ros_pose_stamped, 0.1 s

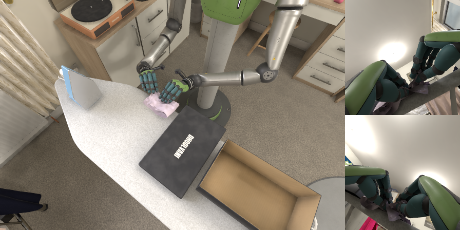R 533 -110 909, 67 73 -17, 6 17 98, 0, tips 15 39 125, 22 51 126, 4 48 126, -13 47 121, -28 49 110. L 545 -66 899, 93 -27 -24, -23 5 -97, 0, tips 14 -37 126, 20 -51 126, 3 -49 126, -12 -47 122, -28 -49 109. Camera 900 217 1588, -39 -25 -89, -51 86 -2
right_pose: {position: {x: 0.5329, y: -0.1097, z: 0.9085}, orientation: {x: 0.251, y: 0.723, z: 0.592, w: 0.255}}
right_gripper: {position: 0.0000}
right_thumb: {thumb_x: 0.0151, thumb_y: 0.0386, thumb_z: 0.1253}
right_index: {index_x: 0.0219, index_y: 0.0510, index_z: 0.1259}
right_middle: {middle_x: 0.0040, middle_y: 0.0479, middle_z: 0.1258}
right_ring: {ring_x: -0.0127, ring_y: 0.0467, ring_z: 0.1214}
right_little: {little_x: -0.0281, little_y: 0.0487, little_z: 0.1095}
left_pose: {position: {x: 0.5455, y: -0.0658, z: 0.8991}, orientation: {x: -0.478, y: 0.624, z: -0.499, w: 0.366}}
left_gripper: {position: 0.0000}
left_thumb: {thumb_x: 0.0140, thumb_y: -0.0374, thumb_z: 0.1259}
left_index: {index_x: 0.0204, index_y: -0.0508, index_z: 0.1257}
left_middle: {middle_x: 0.0032, middle_y: -0.0487, middle_z: 0.1261}
left_ring: {ring_x: -0.0124, ring_y: -0.0468, ring_z: 0.1218}
left_little: {little_x: -0.0278, little_y: -0.0486, little_z: 0.1088}

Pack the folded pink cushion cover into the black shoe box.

right_thumb: {thumb_x: 0.0163, thumb_y: 0.0559, thumb_z: 0.1192}
right_index: {index_x: 0.0202, index_y: 0.0402, index_z: 0.1219}
right_middle: {middle_x: 0.0049, middle_y: 0.0430, middle_z: 0.1229}
right_ring: {ring_x: -0.0127, ring_y: 0.0466, ring_z: 0.1214}
right_little: {little_x: -0.0279, little_y: 0.0492, little_z: 0.1095}
left_pose: {position: {x: 0.5455, y: -0.0658, z: 0.8991}, orientation: {x: -0.479, y: 0.623, z: -0.499, w: 0.365}}
left_thumb: {thumb_x: 0.0166, thumb_y: -0.0581, thumb_z: 0.1191}
left_index: {index_x: 0.0196, index_y: -0.0392, index_z: 0.1216}
left_middle: {middle_x: 0.0040, middle_y: -0.0434, middle_z: 0.1235}
left_ring: {ring_x: -0.0124, ring_y: -0.0475, ring_z: 0.1217}
left_little: {little_x: -0.0277, little_y: -0.0494, little_z: 0.1092}
